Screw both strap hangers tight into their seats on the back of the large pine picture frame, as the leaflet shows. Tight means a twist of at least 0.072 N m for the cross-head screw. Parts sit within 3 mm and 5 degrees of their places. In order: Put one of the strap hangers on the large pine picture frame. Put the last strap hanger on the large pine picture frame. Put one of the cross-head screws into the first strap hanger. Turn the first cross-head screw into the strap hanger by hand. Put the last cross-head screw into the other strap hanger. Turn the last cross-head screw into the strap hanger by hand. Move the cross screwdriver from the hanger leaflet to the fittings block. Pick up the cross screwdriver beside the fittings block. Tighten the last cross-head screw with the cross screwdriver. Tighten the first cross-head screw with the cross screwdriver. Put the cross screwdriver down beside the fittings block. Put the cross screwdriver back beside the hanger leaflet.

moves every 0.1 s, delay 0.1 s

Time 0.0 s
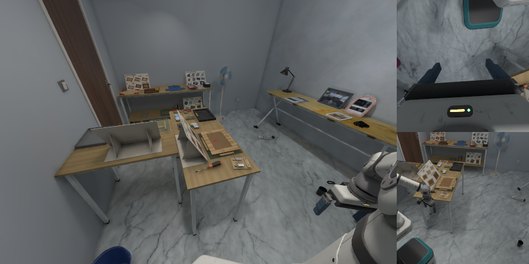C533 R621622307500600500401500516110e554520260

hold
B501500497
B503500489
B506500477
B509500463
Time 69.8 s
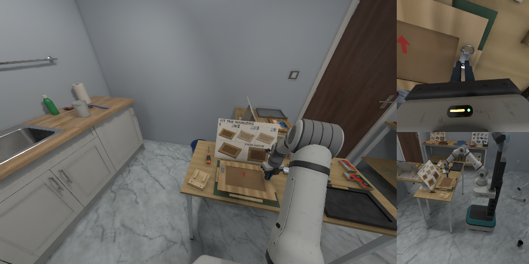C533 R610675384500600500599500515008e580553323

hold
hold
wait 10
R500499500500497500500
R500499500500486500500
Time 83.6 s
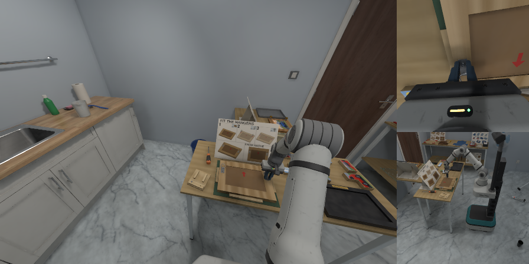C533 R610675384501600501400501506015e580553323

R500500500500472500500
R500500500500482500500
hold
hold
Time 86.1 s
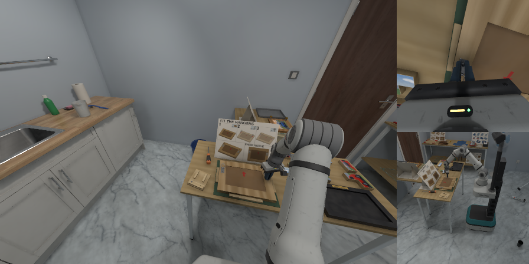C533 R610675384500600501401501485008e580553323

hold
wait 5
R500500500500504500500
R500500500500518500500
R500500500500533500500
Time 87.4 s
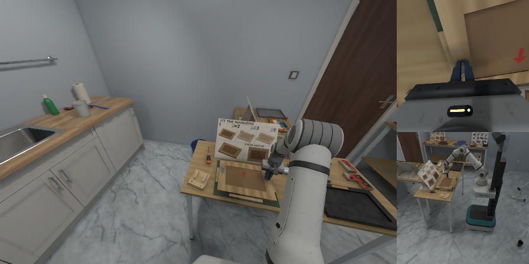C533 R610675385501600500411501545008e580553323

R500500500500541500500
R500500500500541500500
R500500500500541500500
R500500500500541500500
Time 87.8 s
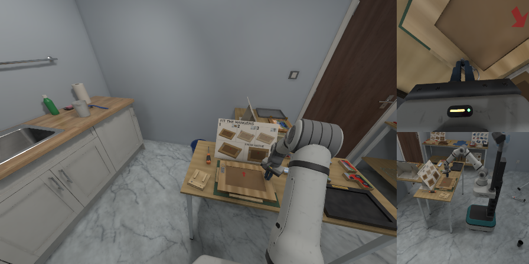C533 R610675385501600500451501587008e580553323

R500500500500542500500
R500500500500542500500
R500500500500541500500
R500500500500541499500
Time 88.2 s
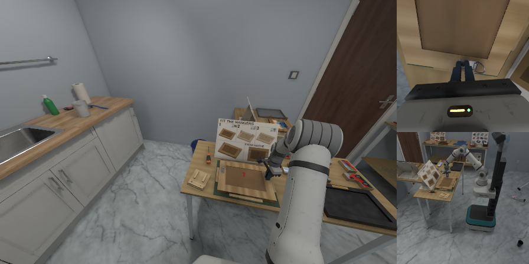C533 R610675385500600499510501600008e580553323

R500500500500541499500
R500500500501541500500
R500500500501541500500
R500500500500541500500
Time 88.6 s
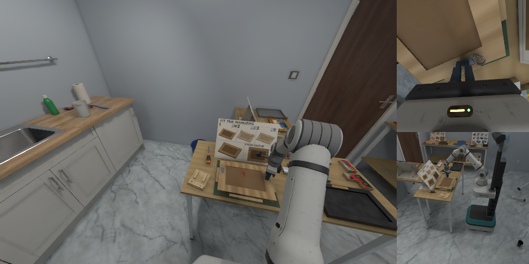C533 R610675384500600499564500577008e580553323

R500500500500541500500
R500500500500541500500
R500500500500538500500
R500500500500523500500
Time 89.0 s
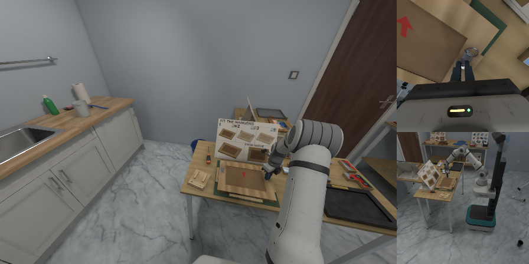C533 R610675384500600499596501528008e580554323

hold
R500500500500501500500
hold
hold
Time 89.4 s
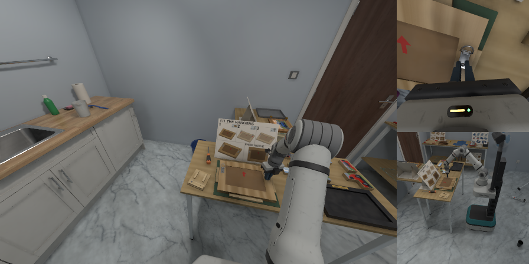C533 R610675384500600499599501515008e580554323

R500500500500500500507
hold
hold
hold
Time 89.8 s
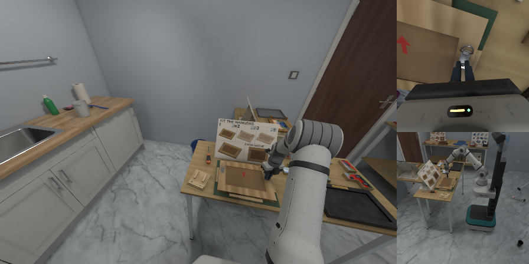C533 R610675384500600499599501515015e580554323

hold
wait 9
R500499500500497500500
R500499500500486500500
R500500500500474500500
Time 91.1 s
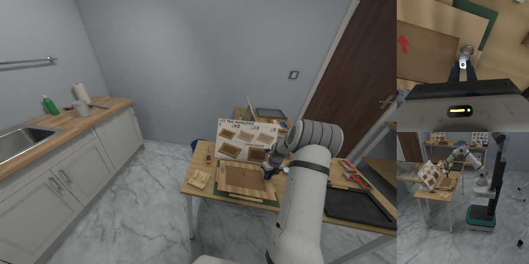C533 R610675384500600499597501523015e580554323

R500500499500469500500
R500500499500468500500
R500500500500468500500
R500500500500468500500
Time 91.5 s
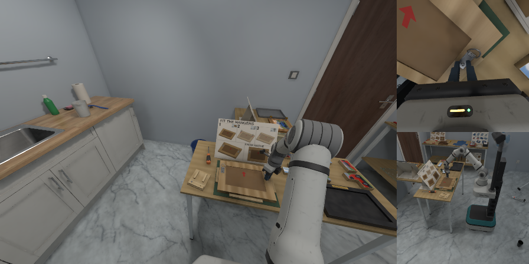C533 R610675384500600499577501564015e580553323

R500500500500468500500
R500499499500468500500
R500500499500468500500
R500500500500468500500
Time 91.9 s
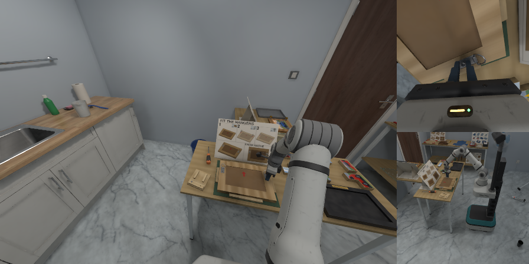C533 R610675384501600499540500592015e580553323

R500500500500468500500
R500499500500468500500
R500500500499469500500
R500500500499469500500
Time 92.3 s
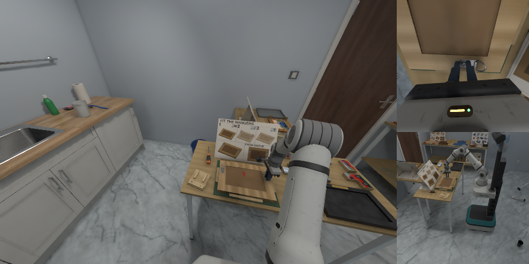C533 R610675385501600499490501599015e580553323

R500500500500468500500
R499500500500468500500
R500500500500468500500
R500500500500468500500
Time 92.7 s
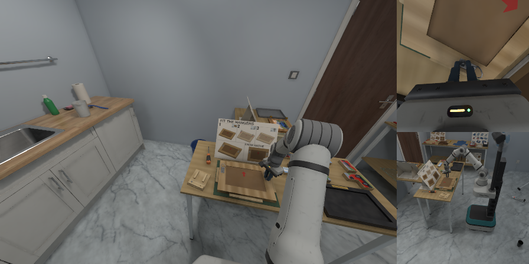C533 R610675385502600500451501587015e580553323

R500499500500468500500
R500499500500468500500
R500500500500468500500
R500500500500468500500
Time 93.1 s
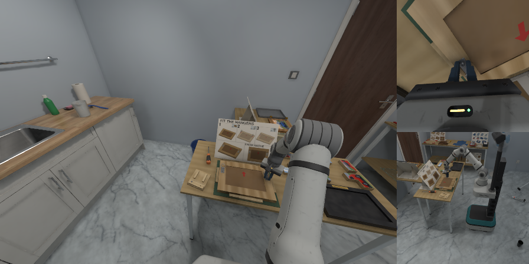C533 R610675385501600500417501556015e580553323

R500500500500468500500
R500500500500468500500
R500500500500468500500
R500500500500469500500
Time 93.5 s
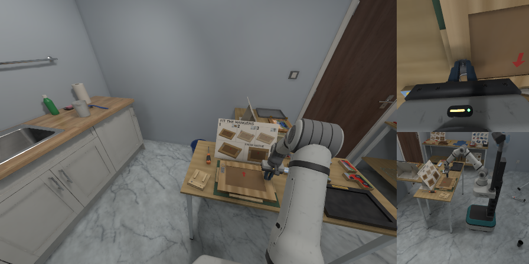C533 R610675385501600501401501512015e580553323

R500499500500472500500
R500499500500482500500
hold
R500500500
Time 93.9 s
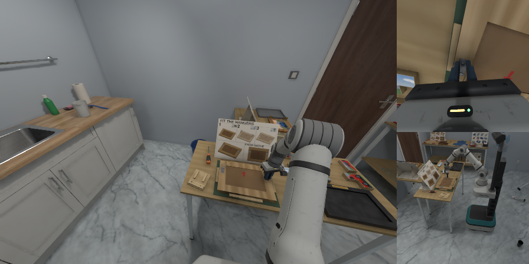C533 R610675385501600501401501485015e580553323

hold
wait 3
R500500500500500500497
hold
R500500500500500500497
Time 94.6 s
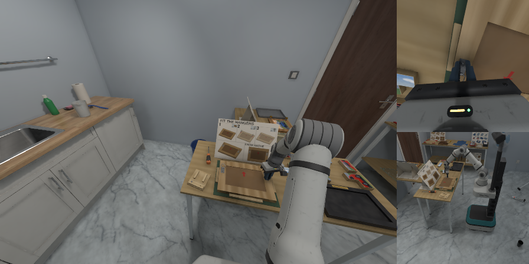C533 R610675385501600501401501485012e580553323

hold
R500500500500500500497
hold
hold
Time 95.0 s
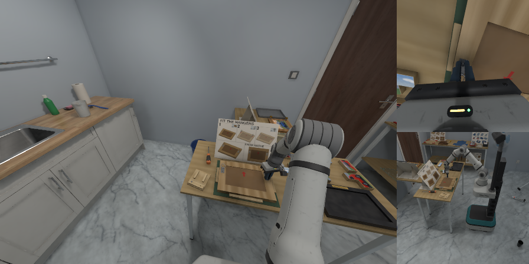C533 R610675385501600501401501485008e580553323

hold
hold
hold
hold
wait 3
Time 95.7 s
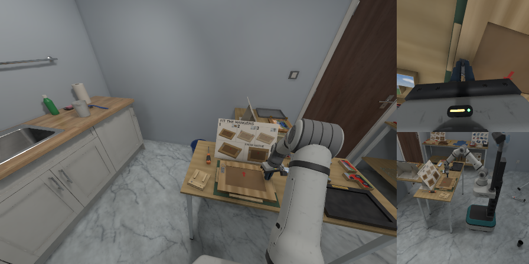C533 R610675385501600501401501485008e580553323

hold
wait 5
R500500500500503500500
R500500500500514500500
R500500500500525500500
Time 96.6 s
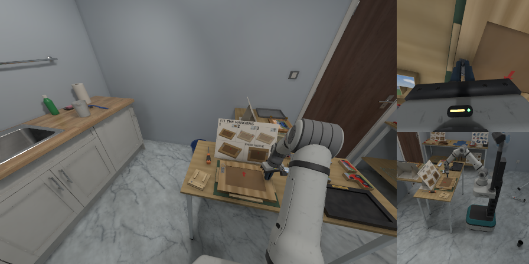C533 R610675385501600501400501493008e580553323

R500500500500528500500
R500500500500518500500
R500500500500507500500
hold
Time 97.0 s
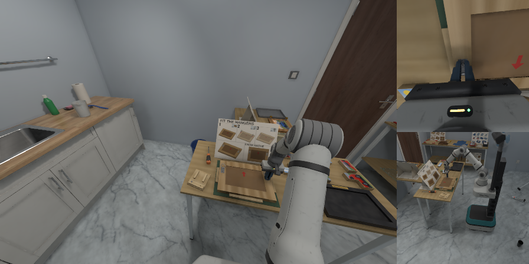C533 R610675385501600501402501520008e580553323

hold
R500500500500500500507
hold
hold
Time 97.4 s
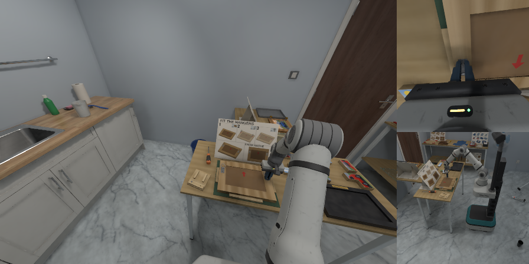C533 R610675385501600501402501520013e580553323

hold
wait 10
R500495500500500500505
R500490500
R499485499
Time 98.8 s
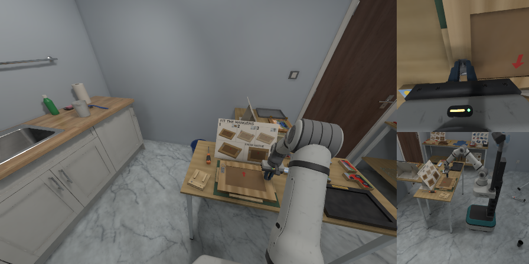C533 R610674385501600501402501520015e579552322

R496484499500499500507
R485485500500499501500
R474489500
R469495500499500501500
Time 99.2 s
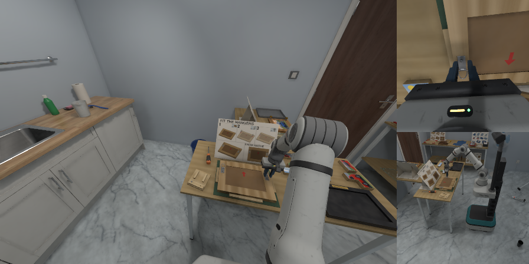C533 R606668385500600501402500519022e575548320

R468500499
R468501499500501500500
R467499499500501500500
R467498499
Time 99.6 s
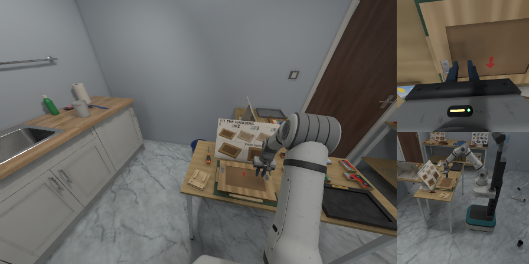C533 R592667384500600500402500520022e569545319

R468500499
R471500499
R476500499500501500500
R483501499
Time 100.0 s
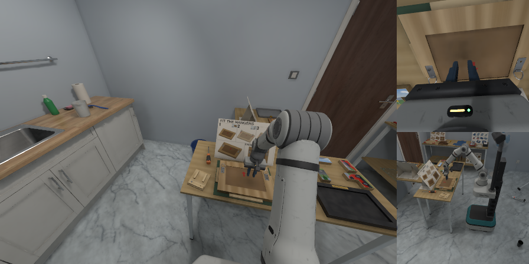C533 R580667384500600500402500520022e563544319

R489501498
R494500499
hold
hold
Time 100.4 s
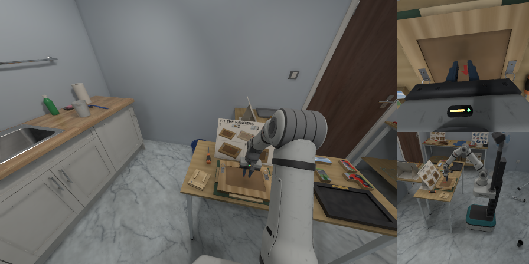C533 R575667383500600500402500521022e561543319

hold
R496500499
R491500499
R484500499
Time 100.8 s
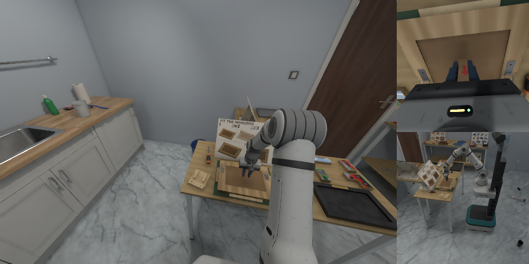C533 R574668383500600500402500521022e560543319

R479499500
R474500500
R471500499
R469501498
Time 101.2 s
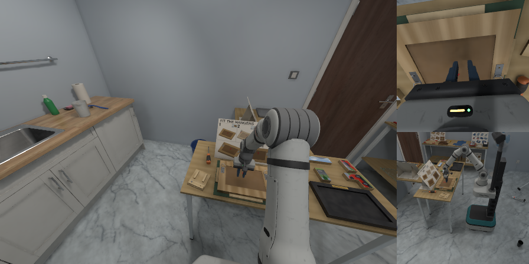C533 R562668383500600500402500521022e555542319

R468500498
R467501498500501501500
R466502499
R466503499
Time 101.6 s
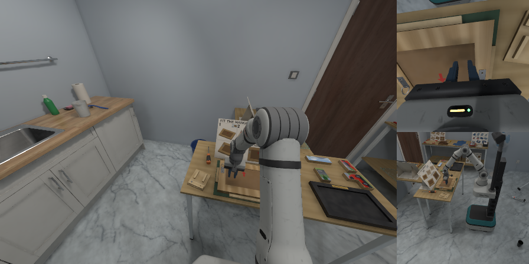C533 R548668382500600500402500522022e548542318

R466502499
R467501499
R468501498
R468501498
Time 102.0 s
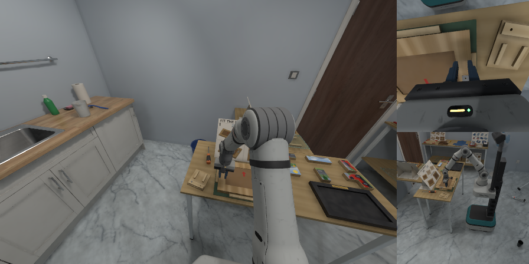C533 R536669381500600500402500522022e542542319

R468501498
R468500499
R468499500
R468499500
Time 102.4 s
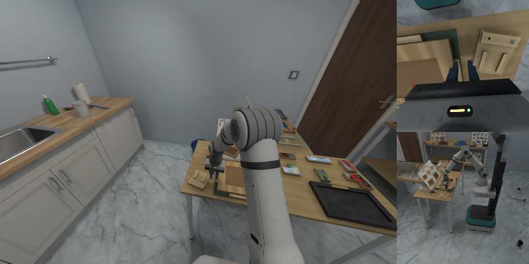C533 R522669381500600500402500522022e535542318

R468501499500501500500
R468502498
R467501498
R467501498
